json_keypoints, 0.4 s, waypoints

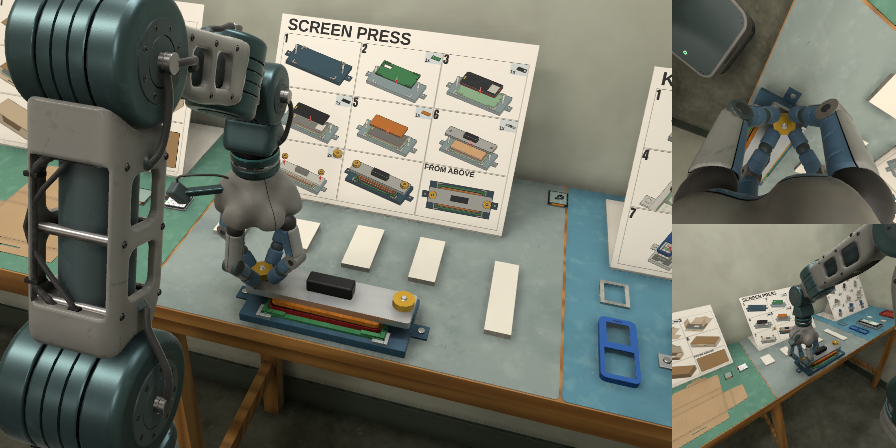R 540 178 58, 0 0 -100, 100 2 0, 22, tips 0 -20 157, 21 0 157, 0 21 156, -20 0 156. Camera 21 -275 647, 67 43 -60, 55 -83 2
{"arm": {"points": [540.2, 178.2, 178.4, 518.7, 177.9, 58.5, 560.9, 178.7, 58.4], "thumb": [0.0, -20.0, 156.6], "index": [21.0, 0.0, 156.6], "middle": [0.0, 21.2, 156.2], "ring": [-20.3, 0.0, 156.3]}}

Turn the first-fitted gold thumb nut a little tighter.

{"arm": {"points": [540.8, 177.5, 179.3, 515.2, 177.4, 59.4, 565.9, 177.7, 59.2], "thumb": [0.0, -25.0, 157.3], "index": [26.3, 0.0, 157.2], "middle": [0.0, 26.2, 156.6], "ring": [-25.9, 0.0, 156.7]}}
